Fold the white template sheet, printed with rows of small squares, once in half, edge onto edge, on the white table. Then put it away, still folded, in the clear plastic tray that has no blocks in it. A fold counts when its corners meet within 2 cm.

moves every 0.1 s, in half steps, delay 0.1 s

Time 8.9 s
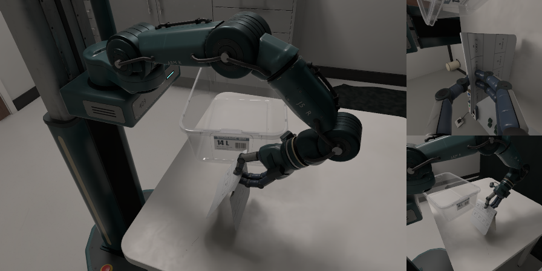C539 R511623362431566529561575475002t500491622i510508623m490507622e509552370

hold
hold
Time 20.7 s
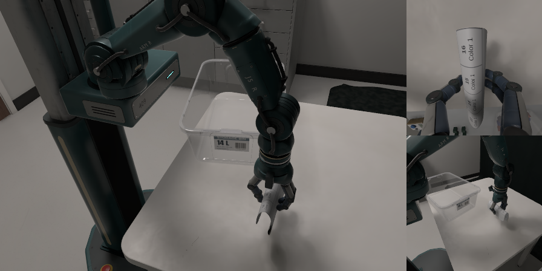C539 R526635355502600499592498461028t500478622i510521623m490521623e494534371

R497394511501498501500e454446525
R497394530501496501500e454446534
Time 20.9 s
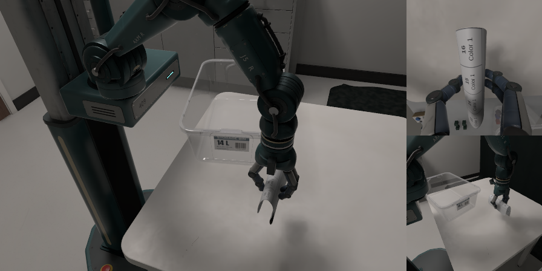C539 R526624355501600499592498461028t500478622i510521623m490521623e490528372

R496406557500494503500
R494424579500492503500
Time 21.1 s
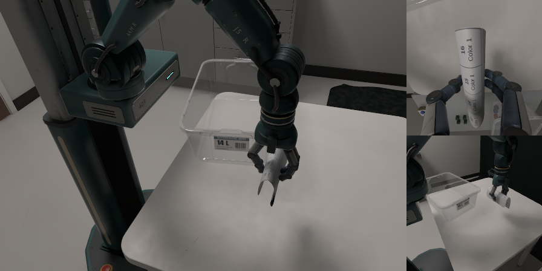C539 R526613358501600500593499463028t500478622i510521623m490521623e485522376

R494448599501492501500
R492470611501490501500
